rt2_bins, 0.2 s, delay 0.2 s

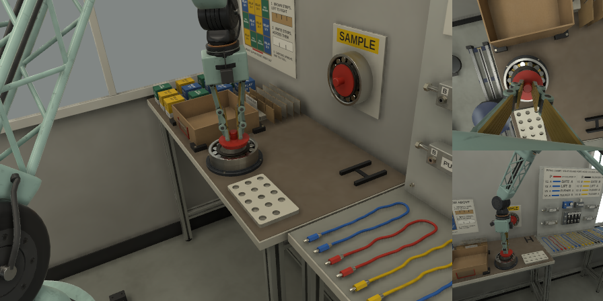R 590 555 105, 0 -1 -100, 94 -34 1, 24. Camera 197 -421 646, 30 81 -50, 91 -40 -11

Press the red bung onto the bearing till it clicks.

0 128 128 127 128 128 128 232
